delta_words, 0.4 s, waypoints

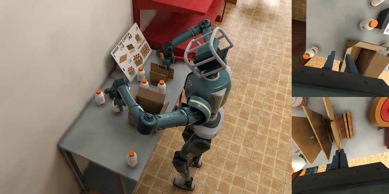R 160 1450 1456, 9 100 -2, 42 -2 91, 2. L -154 1278 956, 0 100 0, 39 0 92, 33. Base. Camera 2432, -1 78 63, 100 1 0

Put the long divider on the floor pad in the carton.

R left 1 up 137 near 8 tipaway 0 close 2 B500500500
